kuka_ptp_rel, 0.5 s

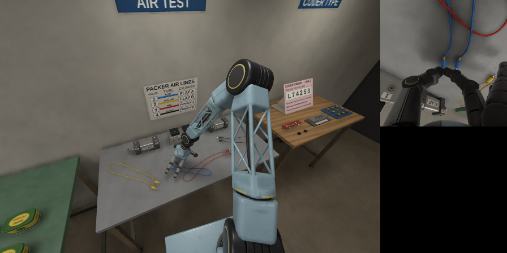R joints 23 46 30 121 -32 8 -119, 657 105 53, 19 29 -94, -84 54 0, 0, tips 0 -11 176, 30 123 158, 0 7 178, -30 123 158. Torso joints 605. Base. Camera 22 182 915, 73 -19 -65, -26 -97 0

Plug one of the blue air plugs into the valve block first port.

GRIP(104.3)
SET_thumb({thumb_x 0.0, thumb_y -74.7, thumb_z 11.3})
SET_index({index_x 0.0, index_y 3.5, index_z -2.6})
SET_middle({middle_x 0.0, middle_y 77.6, middle_z 14.7})
SET_ring({ring_x 0.0, ring_y 2.1, ring_z -1.5})
